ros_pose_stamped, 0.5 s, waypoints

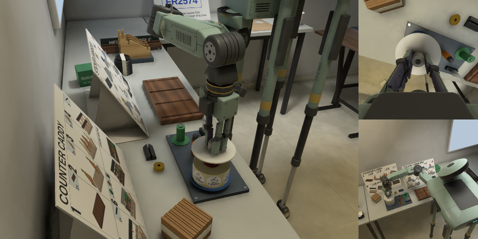R 488 505 145, 0 0 -100, 34 -94 0, 28. Base. Camera 748 1069 612, -23 -80 -55, -96 27 2
pose: {position: {x: 0.4883, y: 0.5054, z: 0.1450}, orientation: {x: -0.985, y: -0.172, z: -0.002, w: 0.001}}
gripper: {position: 0.0281}
base: {forward: 0.0000, left: 0.0000, turn_left: 0.000}

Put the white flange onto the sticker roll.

pose: {position: {x: 0.4883, y: 0.5054, z: 0.1250}, orientation: {x: -0.985, y: -0.170, z: 0.002, w: -0.001}}
gripper: {position: 0.0184}
base: {forward: -0.0007, left: -0.0003, turn_left: 0.000}
